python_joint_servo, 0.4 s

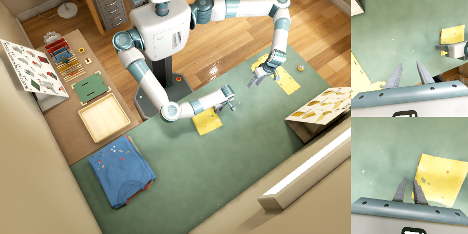R joints 75 -3 -93 86 75 -87 91, 520 150 20, 0 0 -100, -3 -100 0, 24. L joints 94 69 -95 113 -81 83 -142, 519 376 173, -2 -17 -98, -10 -98 17, 50. Torso joints 709. Base. Camera 897 -388 1452, -31 18 -94, 48 88 1
right.servo_j([1.304, -0.046, -1.626, 1.497, 1.308, -1.510, 1.587])
right.gripper.move(0.024)
left.servo_j([1.649, 1.204, -1.651, 1.974, -1.415, 1.445, -2.485])
left.gripper.move(0.050)
torso.move(0.709)
base.move(0.000, 0.000, 0.000)

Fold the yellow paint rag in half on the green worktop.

right.servo_j([1.326, -0.077, -1.622, 1.471, 1.330, -1.514, 1.590])
left.servo_j([1.647, 1.204, -1.652, 1.974, -1.416, 1.443, -2.484])
torso.move(0.711)
